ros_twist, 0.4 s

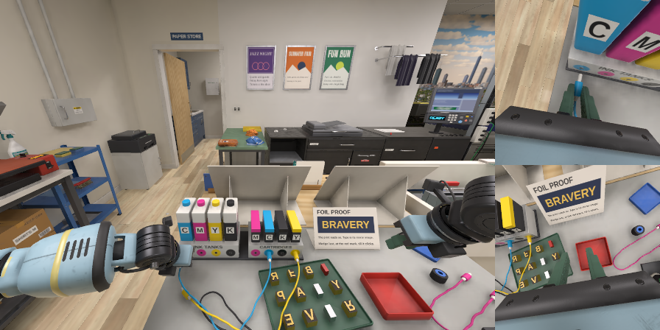R 491 -367 204, 50 0 -86, 0 -100 0, 32. L 568 207 46, 50 0 -87, 0 -100 0, 13. Base. Head 0 22. Camera 170 0 538, 93 0 -38, 0 -100 0

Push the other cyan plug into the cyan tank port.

right_twist: {linear: {x: 0.000, y: 0.000, z: 0.000}, angular: {x: 0.00, y: 0.00, z: 0.00}}
right_gripper: {position: 0.032}
left_twist: {linear: {x: 0.006, y: 0.000, z: -0.013}, angular: {x: 0.00, y: 0.00, z: 0.00}}
left_gripper: {position: 0.000}
cmd_vel: {linear: {x: 0.000, y: 0.000}, angular: {z: 0.000}}
head: {pan: 0.00, tilt: 0.00}
